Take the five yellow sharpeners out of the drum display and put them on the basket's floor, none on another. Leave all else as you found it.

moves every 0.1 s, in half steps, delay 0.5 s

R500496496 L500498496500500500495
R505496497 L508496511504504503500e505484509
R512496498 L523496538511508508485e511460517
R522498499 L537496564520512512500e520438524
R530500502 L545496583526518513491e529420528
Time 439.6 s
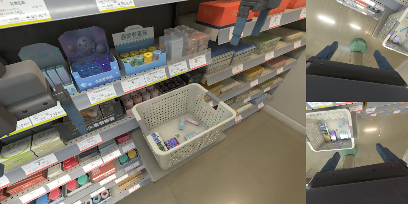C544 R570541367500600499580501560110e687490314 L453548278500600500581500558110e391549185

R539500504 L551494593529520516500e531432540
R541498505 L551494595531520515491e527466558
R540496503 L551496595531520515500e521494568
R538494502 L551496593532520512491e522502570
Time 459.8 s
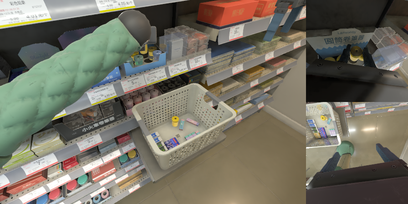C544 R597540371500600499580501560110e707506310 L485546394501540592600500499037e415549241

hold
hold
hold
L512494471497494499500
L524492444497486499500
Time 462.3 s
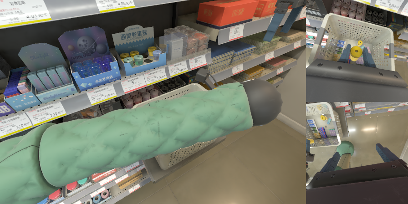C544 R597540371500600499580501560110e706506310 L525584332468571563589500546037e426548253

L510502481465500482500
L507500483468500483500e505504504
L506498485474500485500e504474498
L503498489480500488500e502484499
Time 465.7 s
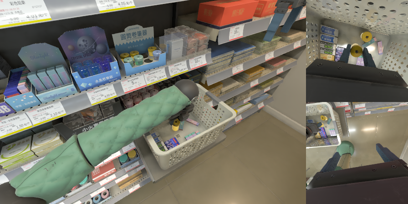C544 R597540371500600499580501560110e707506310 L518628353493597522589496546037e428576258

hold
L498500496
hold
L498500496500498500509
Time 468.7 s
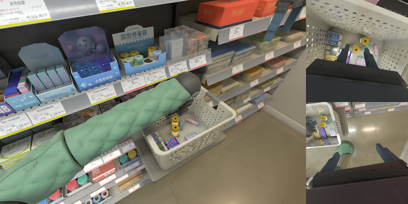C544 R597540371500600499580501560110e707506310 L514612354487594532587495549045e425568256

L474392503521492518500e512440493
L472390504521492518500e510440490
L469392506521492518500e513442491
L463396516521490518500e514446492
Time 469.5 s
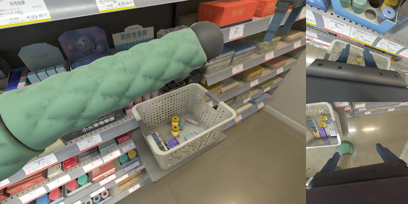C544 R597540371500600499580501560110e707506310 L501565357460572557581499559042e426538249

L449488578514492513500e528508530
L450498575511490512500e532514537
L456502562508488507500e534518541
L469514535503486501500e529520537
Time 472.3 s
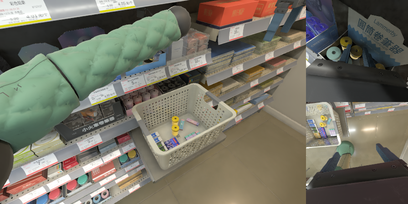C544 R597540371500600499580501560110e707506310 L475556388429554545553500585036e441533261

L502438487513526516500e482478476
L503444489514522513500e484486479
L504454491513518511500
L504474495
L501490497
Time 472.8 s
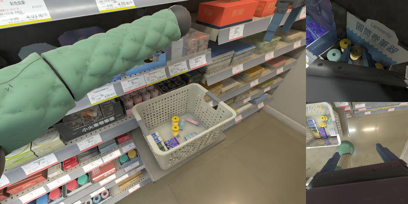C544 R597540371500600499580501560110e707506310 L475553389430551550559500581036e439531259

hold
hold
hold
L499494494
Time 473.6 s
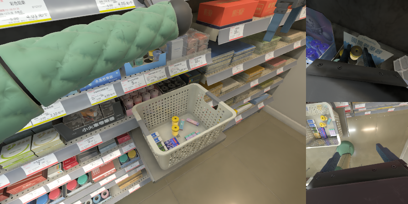C544 R597540371500600499580501560110e707506310 L476541387436537567572500570036e433525251

L511494469500506500500
L527492440497512499500e480498479
L538496415495514496500e472496470
L549506405493516495500e472502470
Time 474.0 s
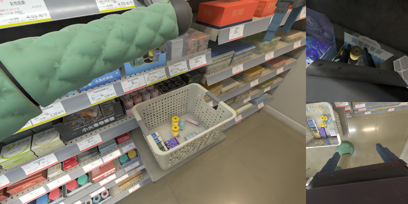C544 R597540371500600499580501560110e707506310 L476540387436537567572500570036e433525251

L555526409489514492500e475514479
L556544419485512490500e483522493
L557560428483510489500e488526502
L554568432483508489500e493530508
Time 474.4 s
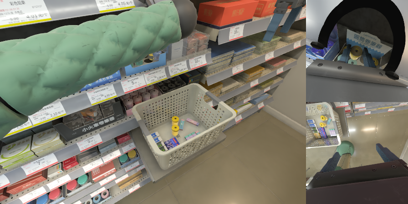C544 R597540371500600499580501560110e707506310 L480540379440538570576500565036e430524247

L557570433483506489500e496532514
L558568430483508489500e501534518
L557568428482508487500e498536517
L555568429480508488500e498538517
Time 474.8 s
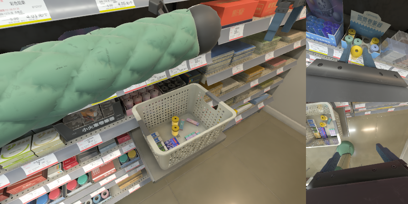C544 R597540370500600499580501560110e707506310 L492547360450547572582500557036e424525240

L556572431481508490500e503540521
L553574435481506490500e504544525
L542572443481504490500e503544523
L534574450481504490500e499548519
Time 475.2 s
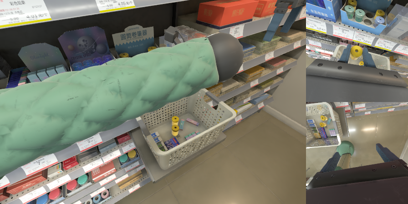C544 R597540371500600499580501560110e707506310 L504562347458560568585500552036e422530241

L524566460480502488500e497550515
L518556465477502487500e498546513
L513532470472500486500
L511512474466500484500
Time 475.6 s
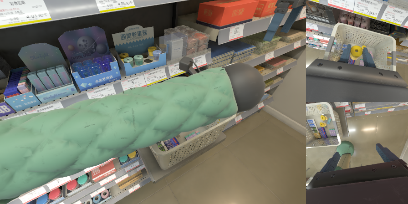C544 R597540371500600499580501560110e707506310 L515578333467572561588500548036e421537244

L512500475465500482500
L512500475467500481497
L509500479472500486500
L504500486478500489500
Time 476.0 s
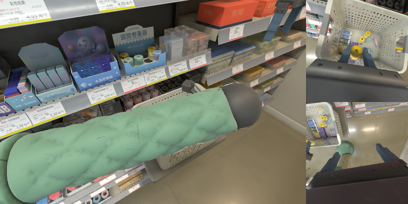C544 R597540371500600499580501560110e706506310 L520592325475583549589500546036e421546246

L495500512487500493500
L483502539496500497497
L475512559e510516515
L471524568500500500497e511520517
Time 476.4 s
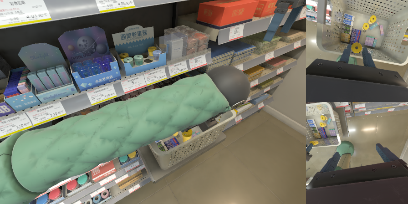C544 R597540371500600499580501560110e707506310 L523593320486595527589500546034e420551248

L470538571e512526518
L468550572502500499497
L467554570
L467552566503500501497
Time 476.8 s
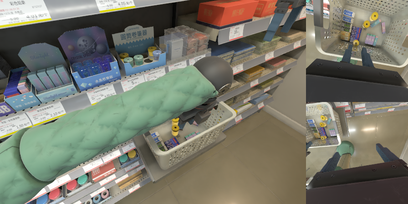C544 R597540371500600499580501560110e707506310 L521594326490598519589500546029e421554249

L468550563
L472544558503500501497
L479536545
L487522530501500502497e516516516
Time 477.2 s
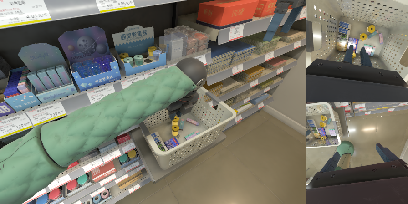C544 R597540371500600499580501560110e707506310 L514604342491598518589500546023e423559252

L493508513e510506510
L498500501502500499497e510504510
hold
L500496496500500500497
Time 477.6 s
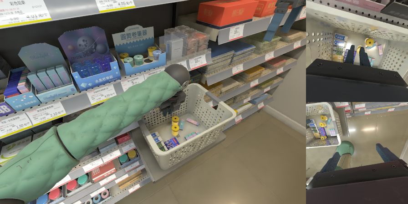C544 R597540371500600499580501560110e707506310 L508615356491598519589500546017e425566255

hold
L499498498500500500497
Le507478505
L501496497e508448502
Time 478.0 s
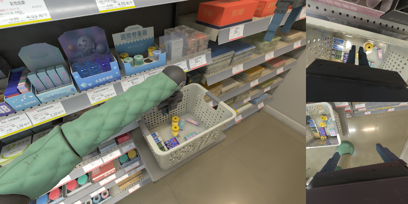C544 R597540371500600499580501560110e707506310 L507617359491598519589500546011e426567256

Le514434504
Le516438505
Le519440506
Le521440505
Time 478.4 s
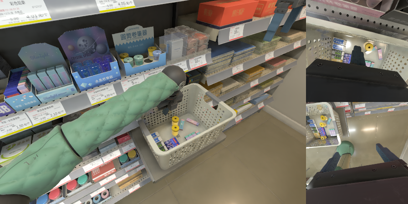C544 R597540371500600499580501560110e707506310 L506617359491598519589500546000e426567256

Le523440505
Le525442505
Le522460506
hold
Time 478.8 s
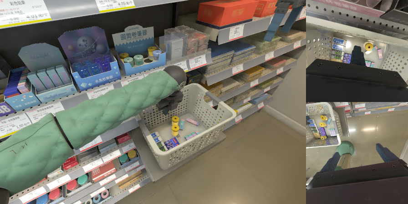C544 R597540371500600499580501560110e707506310 L507617359490598519589500546000e427553256

hold
hold
hold
hold
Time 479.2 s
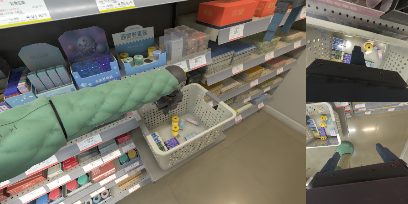C544 R597540371500600499580501560110e707506310 L507617359490598519589500546000e431538255

L509500475490500494540
L520506453478500489540
L525512441472500486540e498530508
L527514437469500485540e499534510
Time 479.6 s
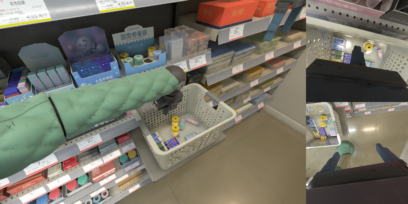C544 R596540371500600499580501560110e707506310 L506617359490598519589500546000e432536255

L528510435468500483500e497542511
L526508436468500483500e497542511
L527510433468500483500e496542509
L530510434467500481500e500546513
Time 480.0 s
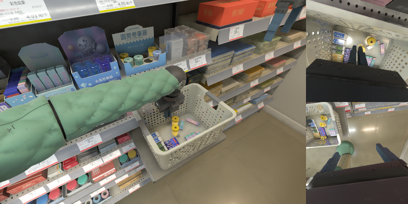C544 R597540371500600499580501560110e707506310 L509618353496600508589500546017e431538254

L528510435465500482500
L526508438468500483500
L523506446474500487500
L517504461481500490500
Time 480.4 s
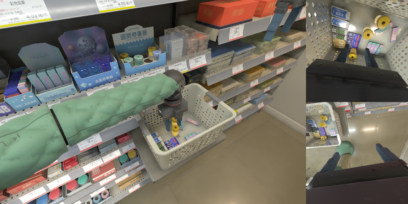C544 R597540371500600499580501560110e707506310 L516621339508599485589500546046e429544255

L510502476488500495500
hold
hold
L499496498
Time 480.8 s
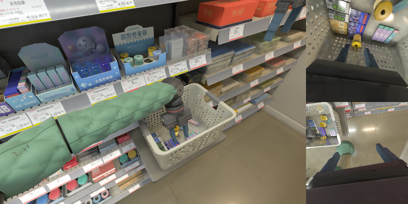C544 R597540371500600499580501560110e707506310 L522624326521590463588499547046e427552255

hold
hold
L499498498
L500500500
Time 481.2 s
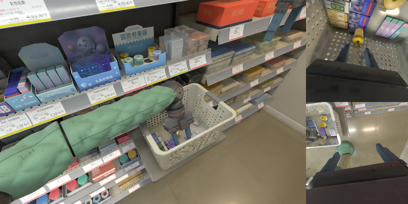C544 R597540371500600499580501560110e707506310 L524625322523587456588500547046e426556255

hold
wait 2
L502510495
L502524492e508518511
L504530491e508520511
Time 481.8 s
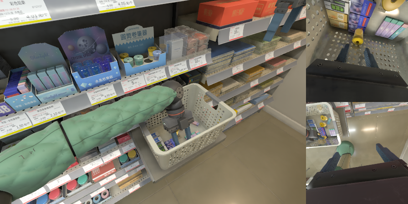C544 R597540371500600499580501560110e707506310 L524625323523587456588500547046e427556255

L504530491e508520511
L501528490
L501524493
L500512496
L498502496
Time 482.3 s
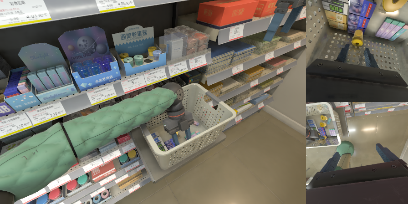C544 R597540371500600499580501560110e707506310 L524628322523587456588500547046e427557256

hold
hold
L501498497500500500497
L501498497500500500496
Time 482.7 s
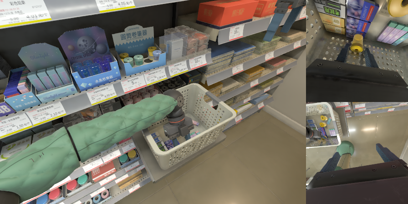C544 R597540371500600499580501560110e707506310 L525634321523587456588500547046e427560256

L500498496500500500508
L498496496502500499497
hold
hold
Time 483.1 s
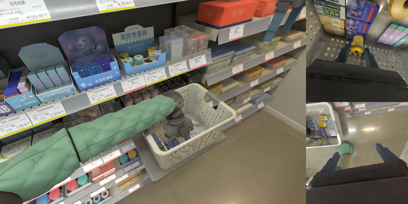C544 R597540371500600499580501560110e707506310 L524635321523587456588500547046e427561256

L501498497500500500497
hold
L501498497500500500497
hold
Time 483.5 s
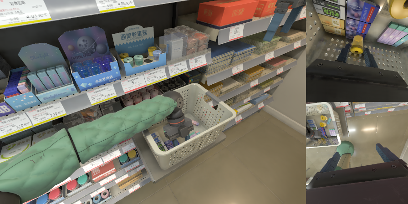C544 R597540371500600499580501560110e707506310 L524635321524587457588499547044e426561256

L499494498
L499478503
L502466512
L515474528
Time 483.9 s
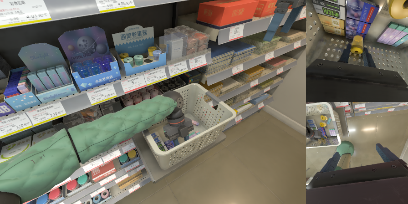C544 R597540371500600499580501560110e707506310 L524635321524587457588499547034e426561256

L526488543
L527498542e545510541
L522500531e540510535
L510498515e526506522
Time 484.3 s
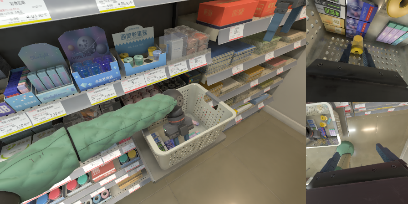C544 R597540371500600499580501560110e707506310 L524633322524587457588499547034e427560256

L501498502
L498496496
hold
hold
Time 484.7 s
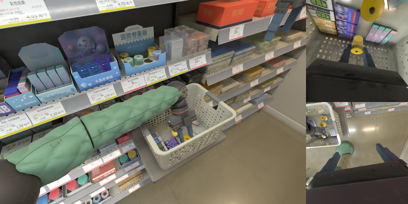C544 R597540371500600499580501560110e707506310 L529631331524587456588499547034e433560262

hold
hold
hold
hold
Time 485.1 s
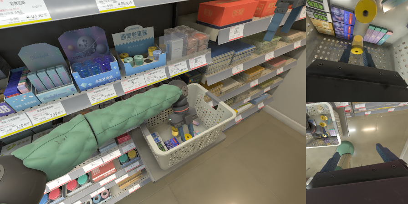C544 R596540370500600499580501560110e707506310 L530631332524587457588499547034e435559263

L498510496
L498522496
L498524496
L499520498
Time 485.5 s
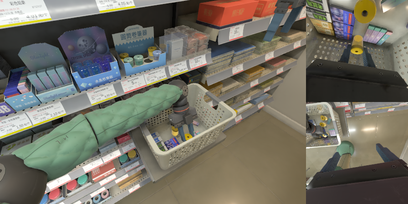C544 R597540371500600499580501560110e707506310 L530631333524587457588499547034e435560264

L501518497
L500516496
hold
hold
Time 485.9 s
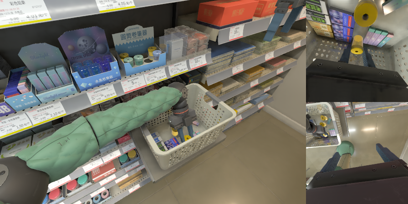C544 R597540371500600499580501560110e707506310 L530634332524587457588499547034e435561264

L499500498
hold
L501500497500500500511
hold
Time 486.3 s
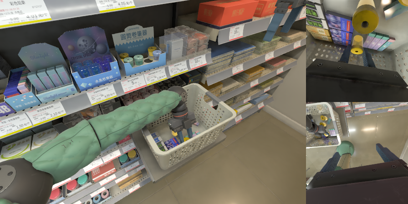C544 R597540371500600499580501560110e707506310 L530638332524587456588499547034e435564264

hold
hold
L498496496
hold
hold
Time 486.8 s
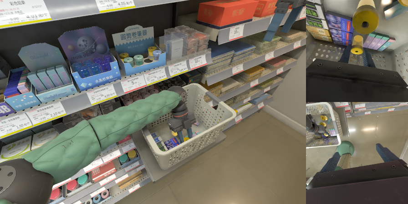C544 R597540371500600499580501560110e707506310 L530638332524587456588499547040e435564264

hold
L499470498
L495442498503500501497e505472502
L485418506512498505509e502446495
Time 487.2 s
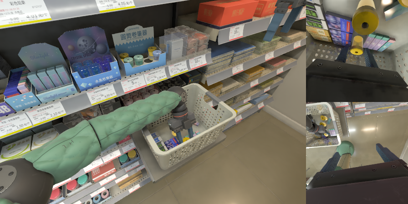C544 R597540371500600499580501560110e707506310 L530639332524587456588499547045e435565264

L477410512519496510497e497432486
L469410519526494515500
L467422518532492517500
L465424519533492519500
L465424519533492519509
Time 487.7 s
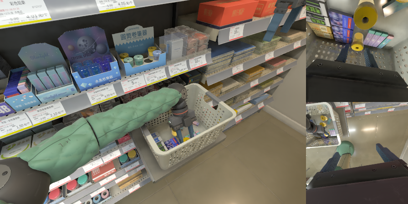C544 R597540371500600499580501560110e707506310 L529633333523587457588499547043e435561263

L466424521534492520500e505428475
L463426520532492521500e509426475
L463424520532492521497
L462424518532492521500
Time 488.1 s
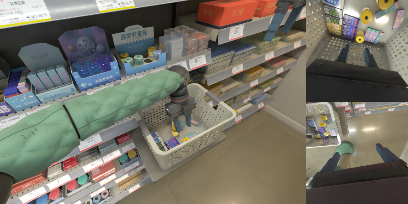C544 R597540371500600499580501560110e707506310 L524615337515596475586499550044e432544257

L461426517530492522500
L464426517530492522509e517440477
L467424518530492522500
L465420519531492524500
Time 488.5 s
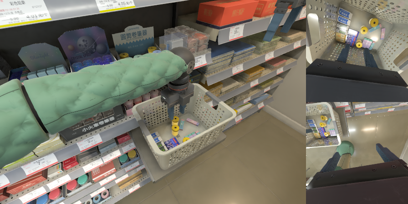C544 R597540371500600499580501560110e707506310 L516599342501600500583499555043e431527249

L464426517529494525500
L463426520529494525497e524452485
L463426520529492525500e529452487
L463422520529490525500e530456488
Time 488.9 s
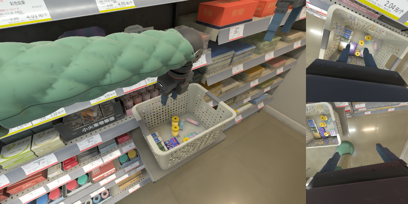C544 R597540371500600499580501560110e707506310 L508584346484596522580499560040e432513242

L462428523528490526500e529466495
L456430533528490526500e531472503
L447446549524490523500e531486520
L439458563520488521500e532500533
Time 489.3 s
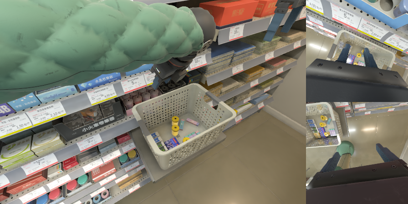C544 R597540371500600499580501560110e707506310 L500568351466585541577500564042e436500235

L438474575517488518500e534512545
L442488577515488515500e535522556
L446496577511486512500e534530563
L450502568510486510500e535534565
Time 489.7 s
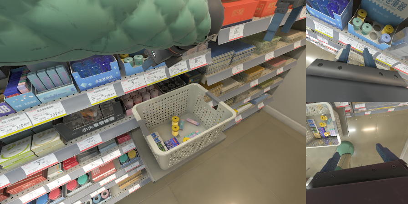C544 R597540371500600499580501560110e706506310 L491552357448566554572500569039e442491232

L465512540506482506500
L477522512501480502500
L490514499499488498500
hold
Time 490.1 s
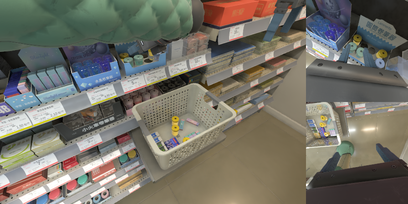C544 R597540371500600499580501560110e706506310 L479546373435552556565500576039e448491238

hold
hold
hold
hold
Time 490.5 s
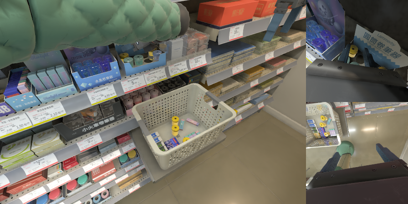C544 R597540371500600499580501560110e707506310 L470549383426546548555500584039e453495247

L501500497
hold
hold
hold
